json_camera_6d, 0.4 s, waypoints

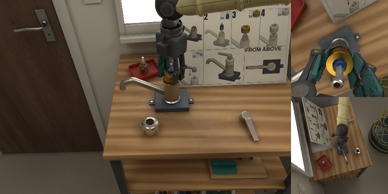R 85 -78 763, 7 72 69, 70 45 -55, 47. Camera 1450, -7 -72 -69
{"arm": {"position": [0.085, -0.078, 0.763], "rotation": [0.708, -0.523, 0.475, 0.703, 0.450, -0.551], "gripper": 0.047}}

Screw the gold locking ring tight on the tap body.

{"arm": {"position": [0.084, -0.077, 0.763], "rotation": [0.967, -0.225, 0.115, 0.237, 0.650, -0.722], "gripper": 0.061}}
